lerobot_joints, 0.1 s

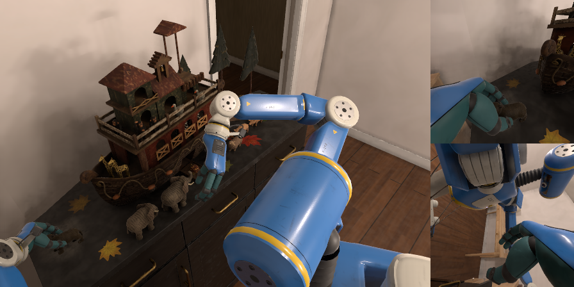R joints 91 127 -68 131 -12 71 78, 327 -239 218, 42 35 -84, -44 89 14, 55, tips 15 12 124, 21 82 125, 5 82 126. L joints 75 19 -31 51 80 -72 17, 699 -76 84, -34 -49 -80, -87 50 6, 24, tips 13 -27 124, 22 -65 125, 4 -67 125. Torso joints 555. Base. Camera 111 272 816, 25 -74 -63, -96 -28 -4
{"right_j1.pos": 91.4, "right_j2.pos": 126.8, "right_j3.pos": -68.4, "right_j4.pos": 130.9, "right_j5.pos": -12.5, "right_j6.pos": 70.7, "right_j7.pos": 77.9, "right_grip.pos": 57, "right_thumb_x.pos": 14.8, "right_thumb_y.pos": 11.8, "right_thumb_z.pos": 124.4, "right_index_x.pos": 21.2, "right_index_y.pos": 81.8, "right_index_z.pos": 125.5, "right_middle_x.pos": 4.5, "right_middle_y.pos": 81.8, "right_middle_z.pos": 125.6, "left_j1.pos": 75.4, "left_j2.pos": 18.8, "left_j3.pos": -30.9, "left_j4.pos": 51.0, "left_j5.pos": 79.6, "left_j6.pos": -71.6, "left_j7.pos": 17.1, "left_grip.pos": 25, "left_thumb_x.pos": 12.7, "left_thumb_y.pos": -26.9, "left_thumb_z.pos": 124.0, "left_index_x.pos": 22.4, "left_index_y.pos": -64.8, "left_index_z.pos": 124.6, "left_middle_x.pos": 3.7, "left_middle_y.pos": -66.6, "left_middle_z.pos": 125.4, "t1.pos": 554.9, "forward.pos": 0.0, "left.pos": 0.0, "turn_left.pos": 0.0}

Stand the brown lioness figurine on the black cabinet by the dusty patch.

{"right_j1.pos": 91.5, "right_j2.pos": 126.8, "right_j3.pos": -68.5, "right_j4.pos": 130.9, "right_j5.pos": -12.4, "right_j6.pos": 70.7, "right_j7.pos": 77.9, "right_grip.pos": 57, "right_thumb_x.pos": 14.7, "right_thumb_y.pos": 12.2, "right_thumb_z.pos": 124.4, "right_index_x.pos": 21.3, "right_index_y.pos": 81.6, "right_index_z.pos": 125.5, "right_middle_x.pos": 4.5, "right_middle_y.pos": 82.2, "right_middle_z.pos": 125.6, "left_j1.pos": 75.6, "left_j2.pos": 16.7, "left_j3.pos": -30.8, "left_j4.pos": 45.6, "left_j5.pos": 79.5, "left_j6.pos": -69.4, "left_j7.pos": 12.9, "left_grip.pos": 10, "left_thumb_x.pos": 16.9, "left_thumb_y.pos": -59.2, "left_thumb_z.pos": 111.1, "left_index_x.pos": 20.6, "left_index_y.pos": -44.9, "left_index_z.pos": 117.4, "left_middle_x.pos": 4.4, "left_middle_y.pos": -52.8, "left_middle_z.pos": 119.3, "t1.pos": 555.0, "forward.pos": 0.1, "left.pos": 0.0, "turn_left.pos": 0.0}
